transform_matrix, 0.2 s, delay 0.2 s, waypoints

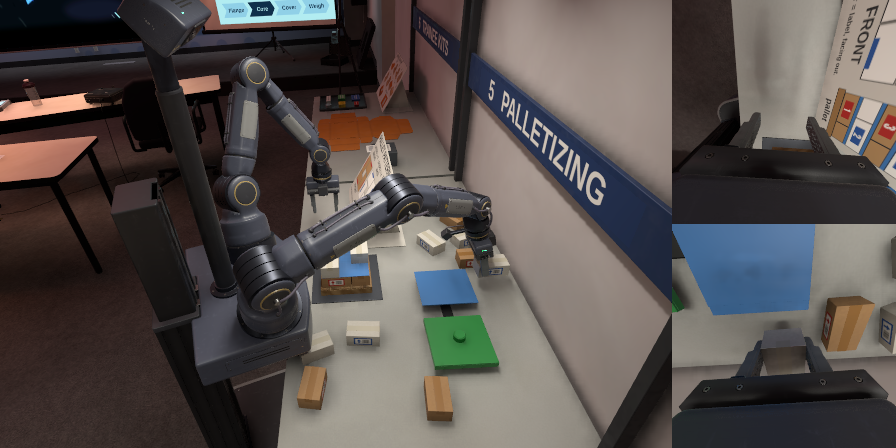R 704 -123 79, 21 -6 -98, 30 95 0, 54. L 357 313 131, 0 0 -100, 94 -33 0, 66. Base. Camera 21 -894 919, 24 79 -57, 94 -34 -7
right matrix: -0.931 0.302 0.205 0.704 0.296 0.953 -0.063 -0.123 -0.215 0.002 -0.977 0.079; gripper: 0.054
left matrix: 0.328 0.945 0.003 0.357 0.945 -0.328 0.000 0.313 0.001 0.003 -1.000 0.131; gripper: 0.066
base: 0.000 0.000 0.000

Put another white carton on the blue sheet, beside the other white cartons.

right matrix: -0.930 0.313 0.193 0.619 0.307 0.950 -0.059 -0.093 -0.202 0.004 -0.979 0.109; gripper: 0.044
left matrix: 0.327 0.945 0.005 0.357 0.945 -0.327 -0.005 0.314 -0.003 0.007 -1.000 0.130
